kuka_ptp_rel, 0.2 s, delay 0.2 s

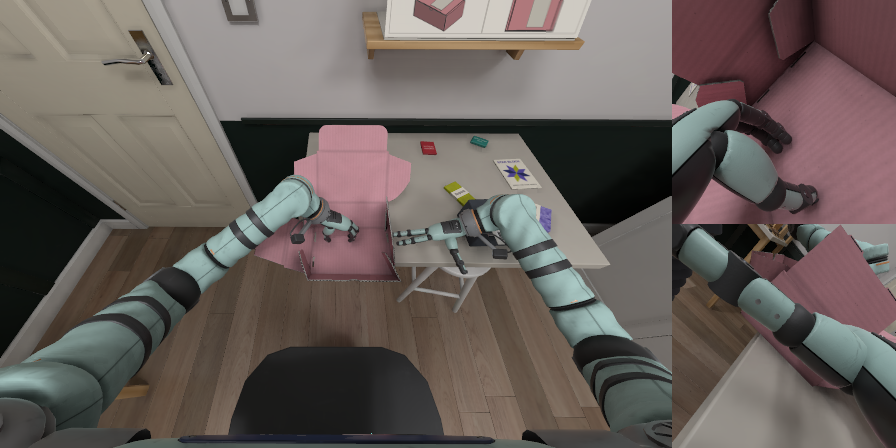R joints 22 43 -10 96 123 -97 -42, 431 -230 779, 1 26 -97, 2 97 26, 81, tips 103 2 27, 22 119 83, 1 134 79. L joints 46 22 -39 92 86 -87 -9, 460 -10 775, 0 0 -100, -8 100 0, 46, tips 13 -10 105, 18 -68 105, 4 -69 105. Torso joints 205. Base. Head 0 47. Camera 156 -1 1314, 55 0 -84, 0 -100 0

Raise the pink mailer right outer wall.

R: PTP_REL {A1 0.07, A2 -0.03, A3 -0.03, A4 -0.06, A5 -0.02, A6 0.01, A7 0.00}
R: SET_middle({middle_x 2.3, middle_y -0.8, middle_z 1.1})
L: GRIP(43.6)
